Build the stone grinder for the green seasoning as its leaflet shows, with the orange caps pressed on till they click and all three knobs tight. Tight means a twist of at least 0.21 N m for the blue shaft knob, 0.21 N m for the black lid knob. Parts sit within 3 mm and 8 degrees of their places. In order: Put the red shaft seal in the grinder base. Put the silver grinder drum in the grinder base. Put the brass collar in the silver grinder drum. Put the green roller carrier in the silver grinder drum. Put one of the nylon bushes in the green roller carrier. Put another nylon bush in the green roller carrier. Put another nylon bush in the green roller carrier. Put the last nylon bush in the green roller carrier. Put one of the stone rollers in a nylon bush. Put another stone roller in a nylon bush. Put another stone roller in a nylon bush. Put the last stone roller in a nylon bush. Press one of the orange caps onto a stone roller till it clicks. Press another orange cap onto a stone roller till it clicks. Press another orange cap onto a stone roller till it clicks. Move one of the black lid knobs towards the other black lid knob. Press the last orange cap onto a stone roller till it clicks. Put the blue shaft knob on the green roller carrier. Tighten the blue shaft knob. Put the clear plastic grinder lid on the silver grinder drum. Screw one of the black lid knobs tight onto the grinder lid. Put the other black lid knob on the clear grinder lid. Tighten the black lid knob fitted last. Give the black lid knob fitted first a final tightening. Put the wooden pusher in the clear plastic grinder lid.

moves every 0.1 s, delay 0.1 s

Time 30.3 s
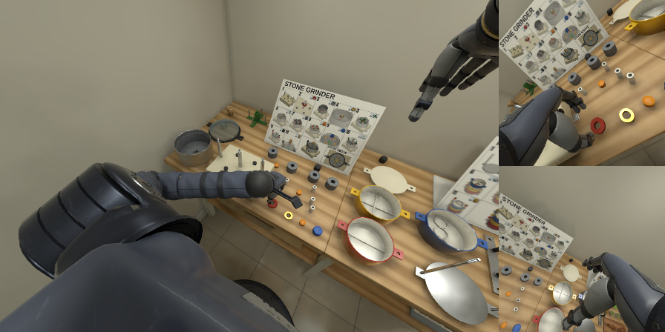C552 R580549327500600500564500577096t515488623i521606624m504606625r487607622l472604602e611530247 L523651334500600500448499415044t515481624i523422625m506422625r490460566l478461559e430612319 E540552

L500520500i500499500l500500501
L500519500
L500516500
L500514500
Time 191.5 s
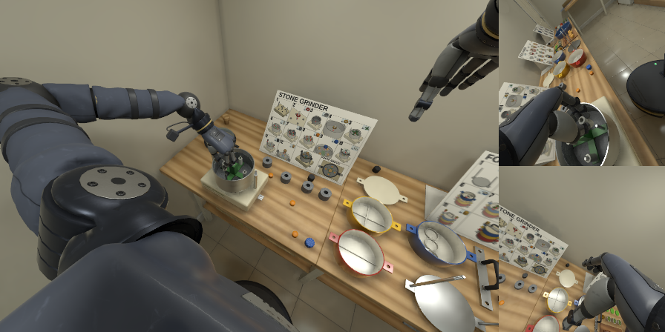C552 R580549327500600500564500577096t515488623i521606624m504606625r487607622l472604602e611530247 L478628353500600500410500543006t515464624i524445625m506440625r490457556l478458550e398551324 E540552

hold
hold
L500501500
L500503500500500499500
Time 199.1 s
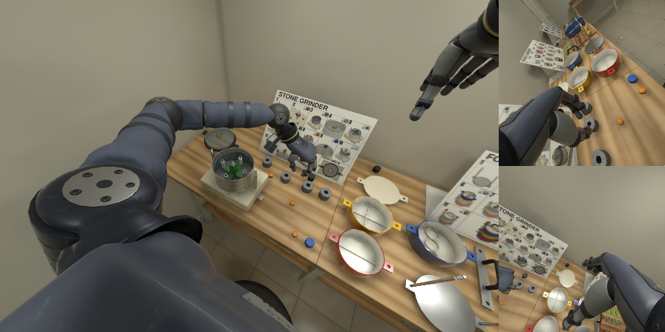C552 R580549327500600500564500577096t515488623i521606624m504606625r487607622l472604602e610529247 L547635350503600501409503541020t515471624i524436626m507436625r490460566l479461559e448576349 E540552

L535514498
L536514498500499500500
L535515498500498501500
L535516498
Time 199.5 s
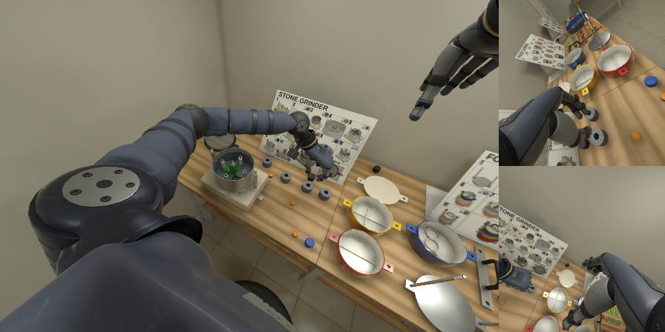C552 R580549327500600500564500577096t515488623i521606624m504606625r487607622l472604602e610529247 L562641350502600500408502539020t515471624i524436626m507436625r490460566l479461559e464581348 E540552

L532518498500499500500e535507492
L527522498500499500500
L520525499501499500500
L513527499
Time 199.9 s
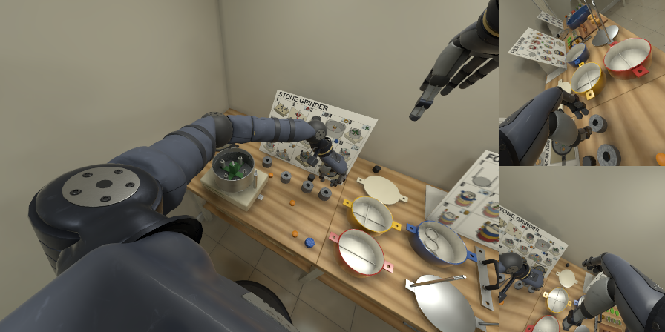C552 R580549327500600500564500577096t515488623i521606624m504606625r487607622l472604602e610529247 L576649349500600500407501538020t515471624i524436626m507436625r490460566l479461559e479584345 E540552

L508524500
L505517500
L502509500
L501504499
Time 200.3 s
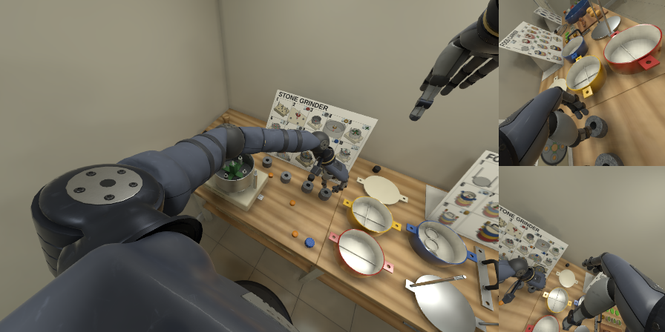C552 R580549327500600500564500577096t515488623i521606624m504606625r487607622l472604602e610529247 L581660349500600500407500537020t515471624i524436626m507436625r490460566l479461559e487590340 E540552

L500501500
hold
hold
Lt500501500i500497500
Lt500510502i499487502m499507494
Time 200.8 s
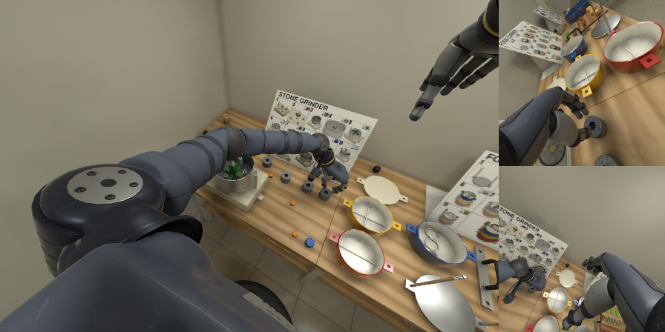C552 R580549327500600500564500577096t515488623i521606624m504606625r487607622l472604602e610530247 L581660349501600500407500537020t515471624i524436626m507436625r490460566l479461559e487590340 E540552

Lt500524502i496473502m498519476
Lt500533500i493466499m499518462
Lt501531497i494473496m500509462
Li498486496m500502476
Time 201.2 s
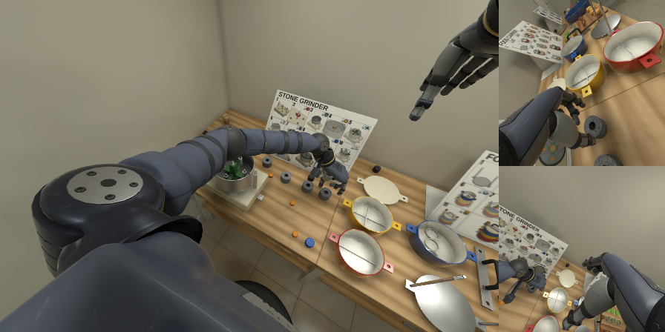C552 R580549327500600500564500577096t515488623i521606624m504606625r487607622l472604602e610530247 L581660349501600500407500537047t515493627i520409628m505454600r490460566l479461559e487590340 E540552

Li497495498m501502491
Li498498499m501501495
hold
hold
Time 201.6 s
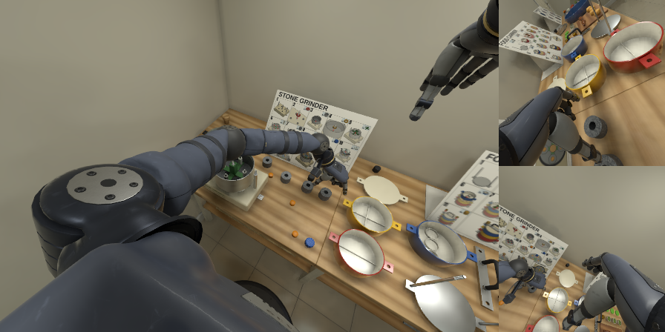C552 R580549327500600500564500577096t515488623i521606624m504606625r487607622l472604602e610530247 L581660349501600500407500537071t516512623i516394624m506457577r490460566l479461559e487590340 E540552

hold
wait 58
L499501500t500488502i500512502
L499503500t500483502i500518502
L499505500t500485501i500515501
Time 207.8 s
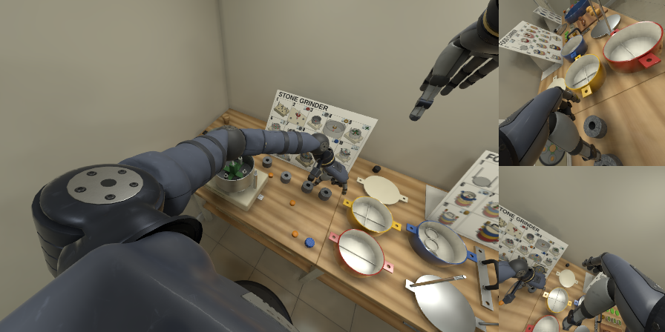C552 R580549327500600500564500577096t515488623i521606624m504606625r487607622l472604602e610530247 L580661349501600500407500537061t516506624i515402625m506457574r490460566l479461559e487590340 E540552

L498506500t500489500i500511500
L498508500t500496500i500504500
L498510500t500495500i500504500
L499511499t500495500i500503500m500500499r500500499
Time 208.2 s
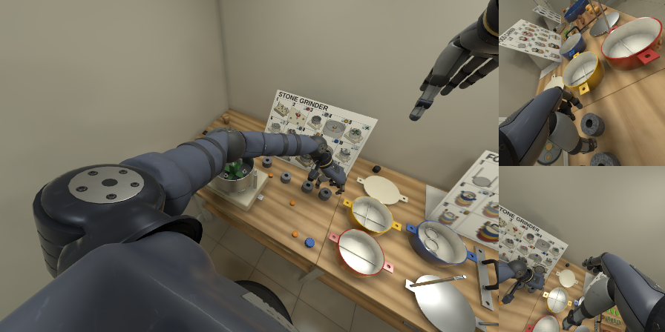C552 R580549327500600500564500577096t515488623i521606624m504606625r487607622l472604602e610530247 L580664349501600500407500537041t516492625i515415626m506457574r490460566l479461559e487592338 E540552

L500511499t499499500i499502500m500499500r500499500
L501509499t500499500i500503500m499500500
L501508500t500494499i501507499m500500498r500500498l500500499
L500505500t500499500i500501500m500501500r499500500l501500500
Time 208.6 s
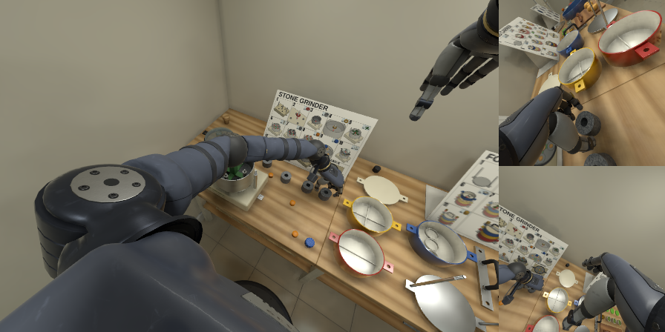C552 R580549327500600500564500577096t515488623i521606624m504606625r487607622l472604602e610530247 L580668349501600500407500537037t515489625i515419626m506456574r490459566l478461559e488594337 E540552

L500503500i500497500m500500501r500500501
L500502500
Ll500500501
hold
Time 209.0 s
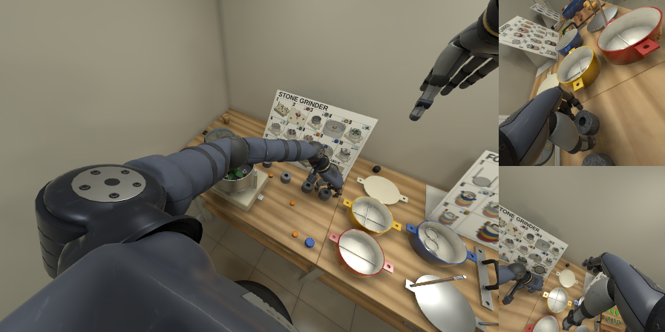C552 R580549327500600500564500577096t515488623i521606624m504606625r487607622l472604602e610530247 L580670349501600500407500537036t515488625i515418625m506456574r490460566l479461559e489595336 E540552

L500499500
Lt500496500i500504500
Li500505500
Lt500495500i500505500
Lt500496500i500505500
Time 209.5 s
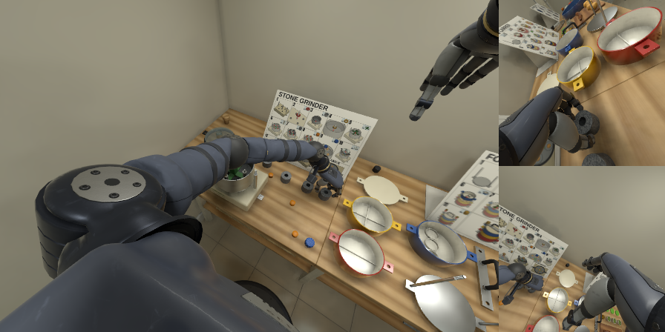C552 R580549327500600500564500577096t515488623i521606624m504606625r487607622l472604602e610530247 L580670349501600500407500537031t515485625i515422625m506456575r490459566l479461560e489595336 E540552

Lt500496500i500505500
Lt500496500i500505500
Lt500499500i500499500
Lt500494499i500506499m500500499r500500499l500500499
Lt500488498i501513498m500500497r500500497l500500497
Lt501483496i502518496
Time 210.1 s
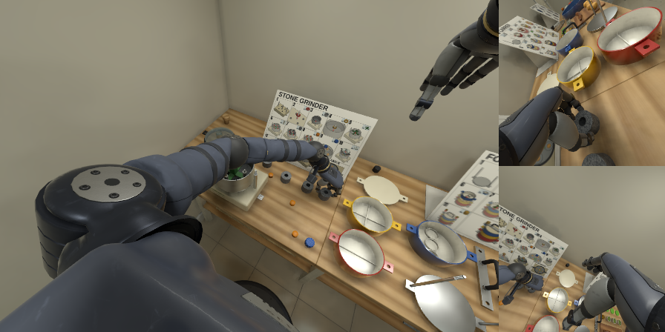C552 R580549327500600500564500577096t515488623i521606624m504606625r487607622l472604602e610530247 L580669349501600500407500537025t515481625i515425625m506456574r490459566l479461559e489595336 E540552

Lm500500497r500500497l501500497
Lt501482496i502518496m500500497r500500497l501499498
Lm500500497l501499498
Lm500500497r499500497l500500498
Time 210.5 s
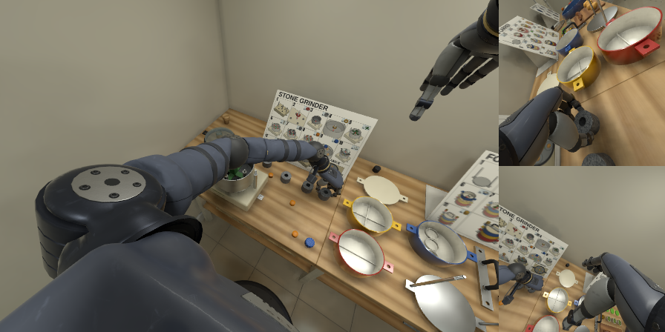C552 R580549327500600500564500577096t515488623i521606624m504606625r487607622l472604602e610530247 L580670349501600500407500537024t515481624i516426625m506456570r491460562l479460556e489595336 E540552

hold
Lm500500497r500500497l500500498
hold
L500499500m501500497r500499498l500499498
L500495500
